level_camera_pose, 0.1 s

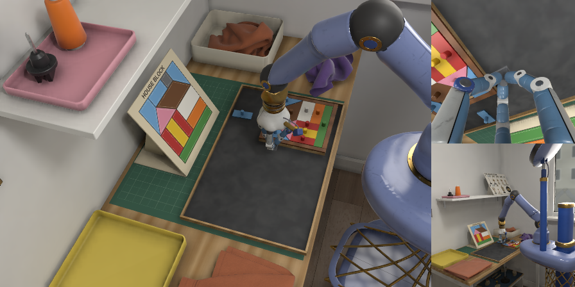R 85 1012 830, 0 100 0, -98 0 -19, 7, tips 0 -11 146, 10 6 146, -11 5 146. Base. Camera 1092, -6 77 64, 100 8 0
R521753458500600500402500481007t500500500i500500500m500500500 B500500500

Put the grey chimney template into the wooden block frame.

R524753468500600500402500481000t500512494i484491490m516491490
